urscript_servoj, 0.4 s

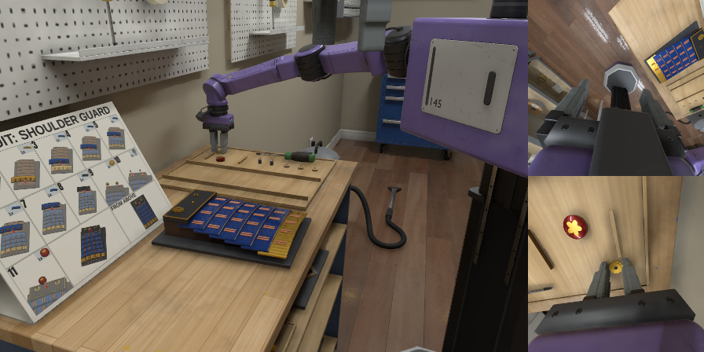R joints 66 72 91 34 80 85 -113, 401 -743 20, 0 0 -100, 74 -67 0, 25. L joints 165 7 22 85 19 -102 53, 484 157 434, 0 0 -100, 0 -100 0, 94. Torso joints 738. Base. Camera 762 610 462, -34 -87 -36, -93 36 1
servoj([1.1453, 1.2605, 1.5920, 0.5941, 1.3945, 1.4863, -1.9707]) # right
rq_move(187) # right
servoj([2.8878, 0.1302, 0.3859, 1.4789, 0.3382, -1.7768, 0.9220]) # left
rq_move(0) # left
set_torso([0.738])
set_base([0.000, 0.000, 0.0000])

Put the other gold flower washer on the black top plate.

servoj([1.2489, 1.3689, 1.5762, 0.7850, 1.2904, 1.5569, -1.8973]) # right
rq_move(198) # right
set_base([0.000, 0.000, 0.0005])
